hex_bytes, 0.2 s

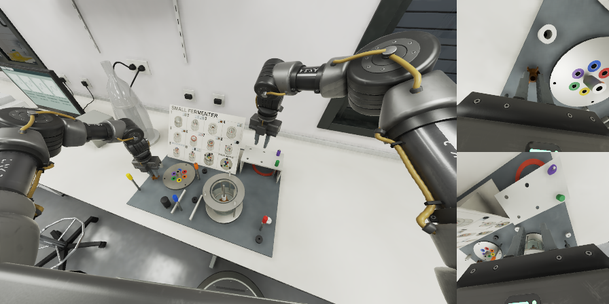R 139 440 479, 0 100 0, 85 0 -52, 30. L -382 643 463, 0 100 0, 100 0 -4, 16. Base. Camera 683, 0 72 70, 100 0 0

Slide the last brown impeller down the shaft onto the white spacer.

800800800800800800BA68028017AA800800800FFF800800800
